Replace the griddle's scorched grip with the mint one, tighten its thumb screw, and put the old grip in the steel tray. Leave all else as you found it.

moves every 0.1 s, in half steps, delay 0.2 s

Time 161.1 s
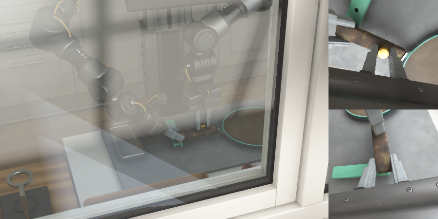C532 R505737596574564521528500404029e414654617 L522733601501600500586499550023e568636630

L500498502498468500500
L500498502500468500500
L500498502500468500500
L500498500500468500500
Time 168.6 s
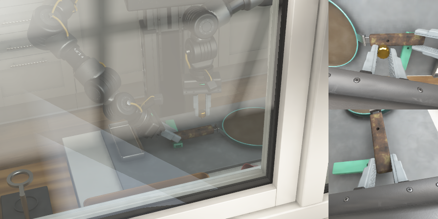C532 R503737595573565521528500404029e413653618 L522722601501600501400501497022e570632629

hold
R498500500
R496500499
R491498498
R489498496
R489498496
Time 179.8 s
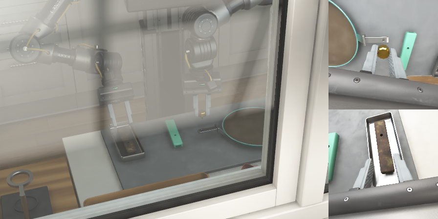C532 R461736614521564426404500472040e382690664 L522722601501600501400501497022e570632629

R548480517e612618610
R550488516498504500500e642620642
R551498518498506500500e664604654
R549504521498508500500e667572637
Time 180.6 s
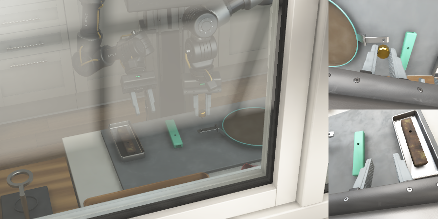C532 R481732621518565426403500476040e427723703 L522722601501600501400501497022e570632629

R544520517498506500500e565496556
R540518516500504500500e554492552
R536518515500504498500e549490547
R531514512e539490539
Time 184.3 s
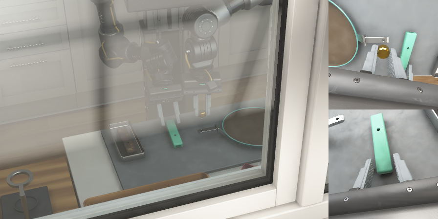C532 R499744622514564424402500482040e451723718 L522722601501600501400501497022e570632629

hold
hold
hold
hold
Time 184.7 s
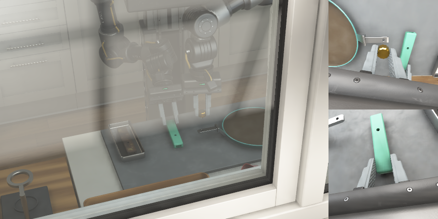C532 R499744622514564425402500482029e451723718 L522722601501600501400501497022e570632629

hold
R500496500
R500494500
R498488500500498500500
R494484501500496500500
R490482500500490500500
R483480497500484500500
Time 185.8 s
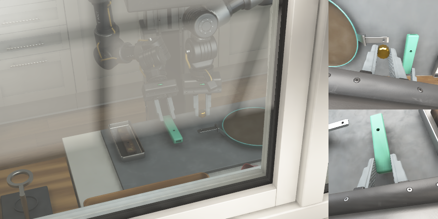C532 R496739621521564426404500472029e444724716 L522722601501600500400501497022e570632629

R477484486500470498500
R476488484500470500500
R475496487500468500500
R475500489502466500500
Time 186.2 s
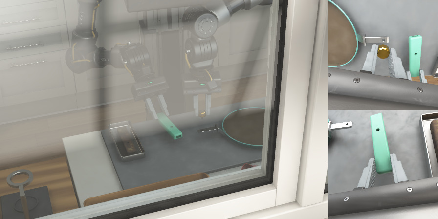C532 R491735619535563431411500455029e416720703 L522722601501600500400501497022e570632629

R475504489502464500500
R475504487502464500500
R478504484502464500500
R481502479502464500500
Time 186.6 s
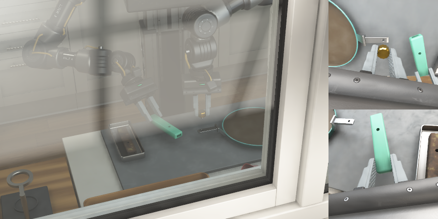C532 R486735616548563440423499437029e388702679 L522722601501600501400501497022e570632629

R485500475502462500500
R488500474502462500500
R491500475502464500500
R493500475500464500500
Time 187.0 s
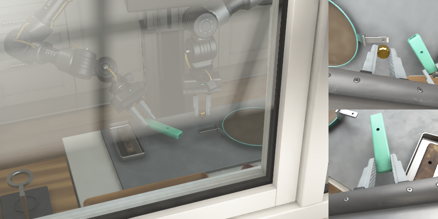C532 R482735612562564454441499419029e379690668 L522722601501600500400501498022e570632629

R497500474500464500500
R501498473500464500500
R503498473500466500500
R504498471500466500500
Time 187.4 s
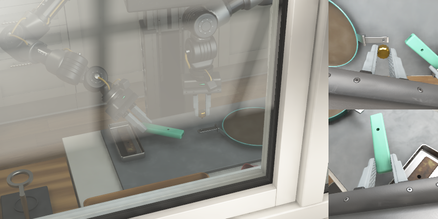C532 R480736606571564471463499407029e379684660 L522722601501600500400501498022e570632629

R506500470500468500500
R508500472500468500500
R511500475500470502500
R512500477500472502500
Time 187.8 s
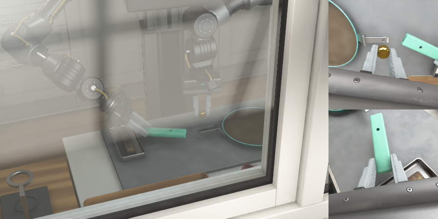C532 R481736601576564489486500401029e384681650 L522722601501600500400501497022e570632629

R514500477500472500500
R512500479500474500500
R512500481500476500500
R515502483500478500500
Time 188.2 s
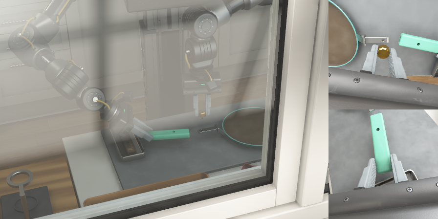C532 R483736596577564505507500400029e393677639 L522722601501600500400501497022e570632629

R515504485500480500500
R514504487500484500500
R509502492500490502500
R506502499
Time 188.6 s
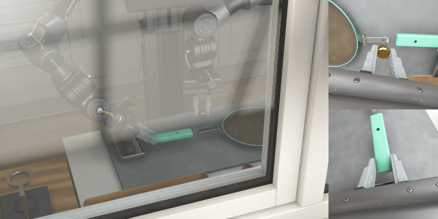C532 R486736592575564518523500403029e403674630 L522722601501600500400501498022e570632629

R502502502
R502502502
hold
hold
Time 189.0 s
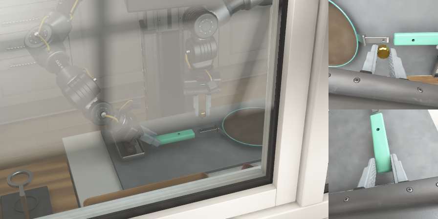C532 R488737591573565521528500404029e407672628 L522722601501600501400501498022e570632629

R502498502
R507498503
R509498504
R511498506500500498500
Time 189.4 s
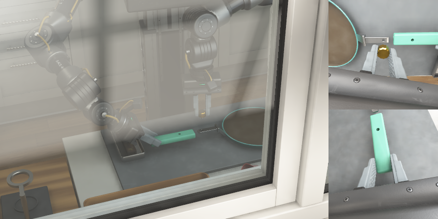C532 R488737591573565521527500404029e407672628 L522722601501600501400501497022e570632629

R511498504
R511498504
R509498502
R509498502
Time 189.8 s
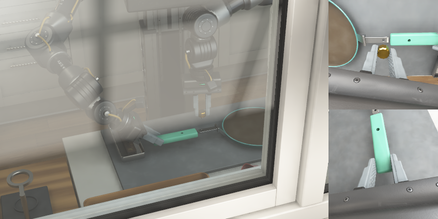C532 R490737592574564521527500404029e408673628 L522722601501600501400501497022e570632629

R509500502
R507500503
R507498503
R509498502
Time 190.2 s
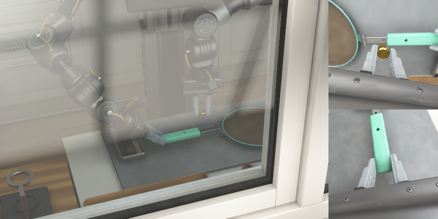C532 R492737592574564521527500404029e408674628 L522722601501600501400501497022e570632629

R511498502
R511498504
R509498504
hold
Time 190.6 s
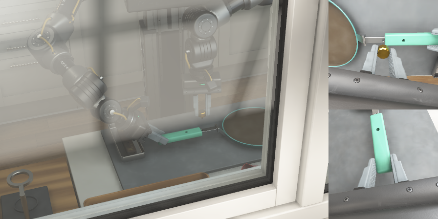C532 R494737593574564521527500404029e409674628 L522722601501600501400501497022e570632629

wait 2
R502498500
R509498502
R513498503
R513500505
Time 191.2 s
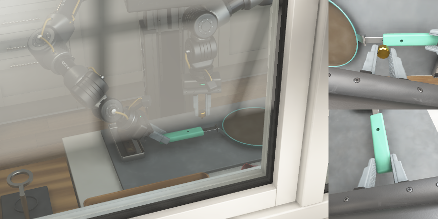C532 R495737593574564521527500404029e409674628 L522722601501600501400501497022e570632629

R511500504
R511500504
R513498503
R513498503
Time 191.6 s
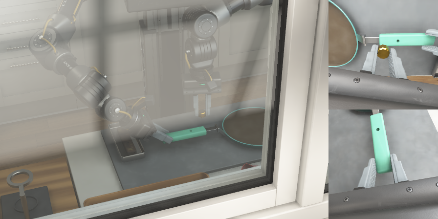C532 R497737594574564521527500404029e410675628 L522722601501600501400501497022e570632629

R511498504
R511500504
R513500503
R513500503
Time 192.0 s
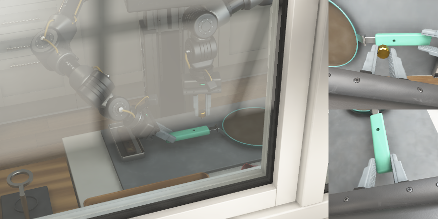C532 R499737594574564521527500404029e412676627 L522722601501600501400501497022e570632629

R511498504
R511498504
R513498503
R513500503
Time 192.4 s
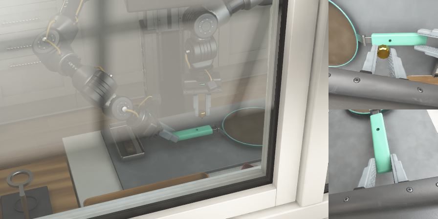C532 R502737595574564521527500404029e413676627 L522722601501600501400501497022e570632629

R511500504
hold
R504498501
hold
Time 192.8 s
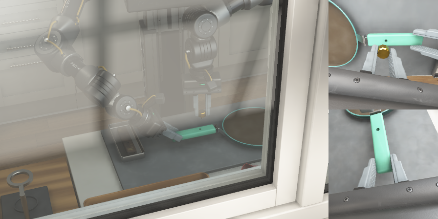C532 R504737596574564521527500404029e414677627 L522722601501600501400501497022e570632629

R504498501
R505498503
hold
R502500502
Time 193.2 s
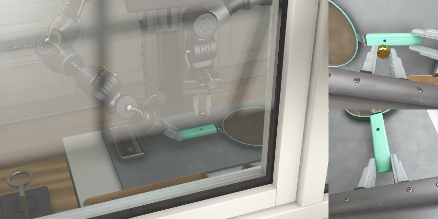C532 R505737596574564521527500404029e415677627 L522722601501600501400501497022e570632629

hold
hold
hold
R500498500
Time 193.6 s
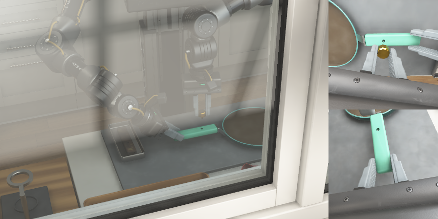C532 R505737596574564521527500404029e415677627 L522722601501600501400501497022e570632629

L500502500
L500506500
L500510500
L500512500
L500512500
L500512500
